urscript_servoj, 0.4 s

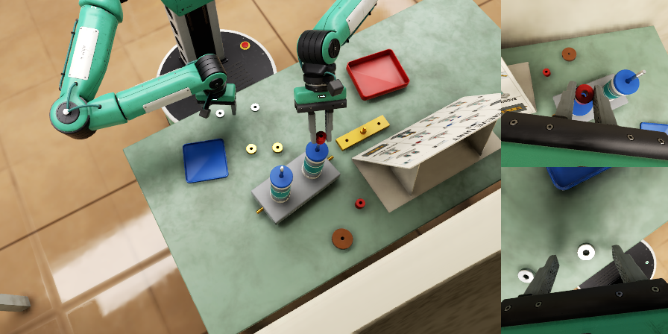R joints 73 44 -86 127 -105 91 -62, 429 -151 31, 0 0 -100, -57 -82 0, 78. L joints 98 19 -86 84 -112 66 -134, 751 -22 271, 61 -28 -74, -42 -91 0, 25. Torso joints 505. Base. Camera 1042 -342 1155, -33 15 -93, 51 86 -5
servoj([1.2806, 0.7722, -1.5054, 2.2234, -1.8241, 1.5848, -1.0903]) # right
rq_move(74) # right
servoj([1.7147, 0.3358, -1.5094, 1.4718, -1.9565, 1.1449, -2.3438]) # left
rq_move(198) # left
set_torso([0.505])
set_base([0.000, 0.000, 0.0000])

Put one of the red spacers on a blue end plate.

servoj([1.7070, 0.3369, -1.5144, 1.4775, -1.9665, 1.1387, -2.3361]) # left
rq_move(254) # left
set_base([0.000, 0.000, 0.0001])
